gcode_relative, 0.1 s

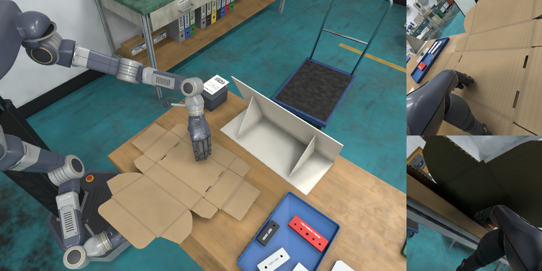R 460 -262 820, 67 45 -59, 49 33 81, 96, tips 15 -12 123, 21 106 124, 4 106 125, -13 107 122, -28 104 102. L 617 11 867, 0 -2 -100, -23 97 -2, 96, tips 15 12 123, 21 -106 124, 4 -106 125, -13 -107 122, -28 -104 102. Base. Camera 667 -589 1708, -2 61 -79, 100 3 0

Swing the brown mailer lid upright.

T1 G91 G1 X1.7 Y2.0 Z8.4 A-1.1 B1.4 C0.8 S96.0
